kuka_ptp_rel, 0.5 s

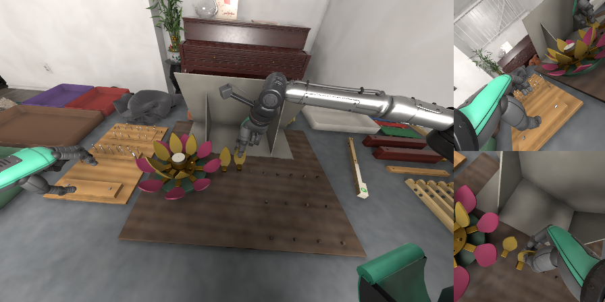R joints 111 63 -100 116 82 -76 81, 483 -189 78, -32 30 -90, 85 -34 -41, 0, tips 14 39 123, 25 51 125, 6 53 125, -10 43 56, -22 42 51. L joints 107 94 -107 127 97 -20 -16, 491 239 96, 33 -26 -91, -71 57 -42, 58, tips 15 -10 124, 24 -84 125, 6 -83 126, -10 -41 66, -21 -39 60. Torso joints 181. Base. Camera 174 -27 427, 66 -25 -71, -29 -95 6

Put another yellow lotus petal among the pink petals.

R: PTP_REL {A1 2.50, A2 -1.86, A3 1.99, A4 4.33, A5 2.58, A6 -9.13, A7 18.00}
L: PTP_REL {A1 -0.01, A2 -0.04, A3 0.00, A4 -0.02, A5 -0.06, A6 0.00, A7 0.07}
L: GRIP(58.8)
